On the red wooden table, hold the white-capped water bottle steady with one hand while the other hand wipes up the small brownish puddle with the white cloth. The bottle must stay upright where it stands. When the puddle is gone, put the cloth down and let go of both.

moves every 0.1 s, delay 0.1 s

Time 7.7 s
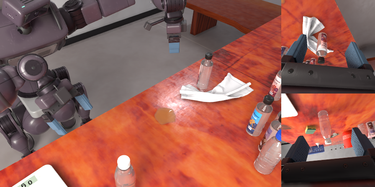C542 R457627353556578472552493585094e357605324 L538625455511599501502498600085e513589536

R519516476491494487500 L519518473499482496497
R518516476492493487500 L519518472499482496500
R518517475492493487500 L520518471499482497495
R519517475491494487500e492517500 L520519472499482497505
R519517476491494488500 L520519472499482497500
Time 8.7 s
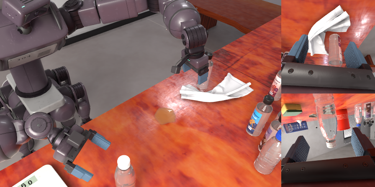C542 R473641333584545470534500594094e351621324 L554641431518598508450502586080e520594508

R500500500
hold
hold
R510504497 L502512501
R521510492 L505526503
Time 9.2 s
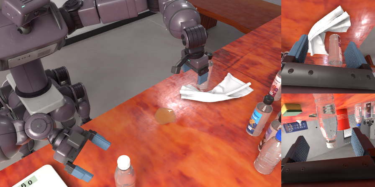C542 R475641332584544470534500594094e353622324 L554642432518598508450502587080e520594508

R531517488 L508541504
R534518486 L509545505e501504497
R530515488 L508543505e501502494
R523511492 L507537504e501503493
R515508494 L505529503e500503496
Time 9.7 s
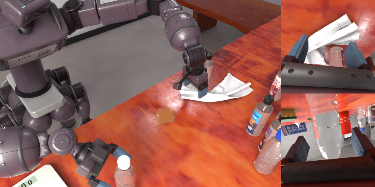C542 R490650326584545470534500594094e366627327 L559665434518598508450502587080e521597506

R509505496499500500484 L504521503
R505503499 L503515502
R502502500500500500472 L502512501500500500492
L500506500
R499500499500501500476 L499503499500500500490
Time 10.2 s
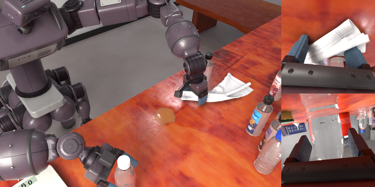C542 R493651325584544470533500594067e369628328 L560672435518598508450502587075e521598504

L499503499500500500490
R501501500500500500493 L499502498499500500490
L499502498499500499490
L499502498499500499490
R500500500 L499502499500500500490
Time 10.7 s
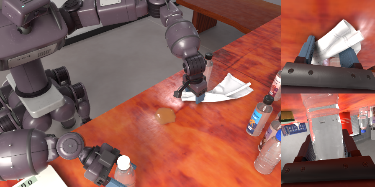C542 R493651325584544469534501594055e369628328 L559672434518598508450502587051e521598504

R500500500500500500494 L499502499500500500490
L500502499499500499490
L500502499499500499490
L500502499500500500490
L500503499500500500490
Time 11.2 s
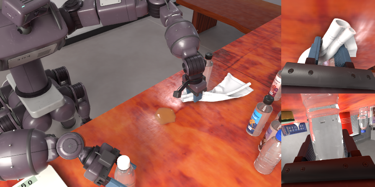C542 R493651325584544469534501594055e369628328 L559672434518598508450502587026e521598504

L500502500500500499490
L500502500500500499490
L501503500500500500492
L501503500500500500494
hold
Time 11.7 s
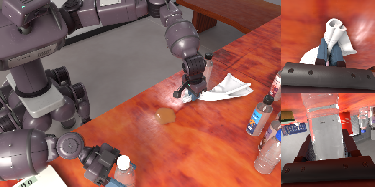C542 R493651325584544469534501594055e369628328 L559672434518598508450502587007e521598503

hold
hold
hold
hold
hold
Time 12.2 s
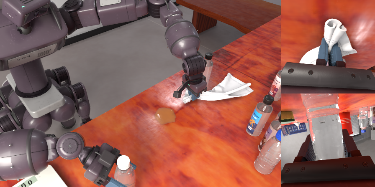C542 R493651325584544469534501594055e369628328 L559672434518598508450502587007e521598503

hold
hold
hold
hold
hold
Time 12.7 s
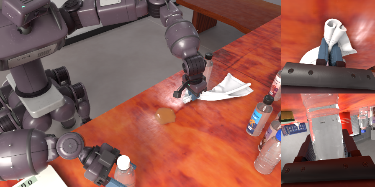C542 R493651325584544469534501594055e369628328 L559672434518598508450502587007e521598504

hold
hold
hold
hold
hold
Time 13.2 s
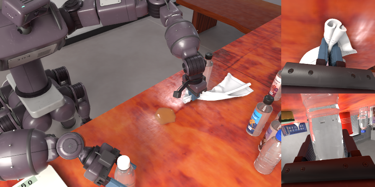C542 R493651325584544469534501594055e369628328 L559672434518598508450502587007e521598504

hold
hold
hold
hold
hold
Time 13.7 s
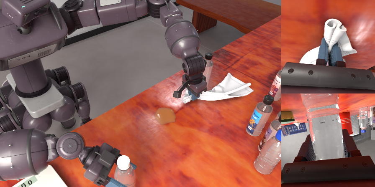C542 R493651325584544469534501594055e369628328 L559672434518598508450502587007e521598504

hold
hold
hold
hold
hold
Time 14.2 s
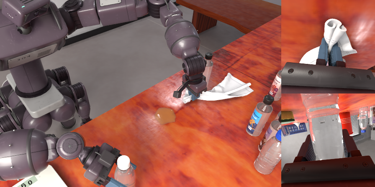C542 R493651325584544469534501594055e369628328 L559672434518598508450502587007e521598504

hold
hold
hold
hold
hold
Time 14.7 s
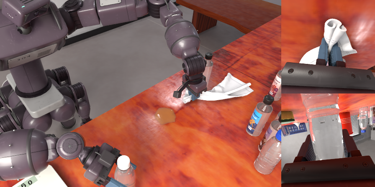C542 R493651325584544469534501594055e369628328 L559672434518598508450502587007e521598504

hold
hold
hold
hold
hold
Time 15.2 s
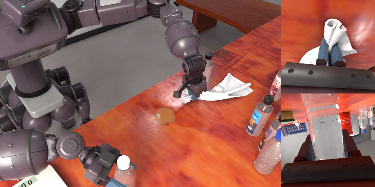C542 R493651325584544469534501594055e369628328 L559672434518598508450502587007e521598504

hold
hold
hold
hold
hold
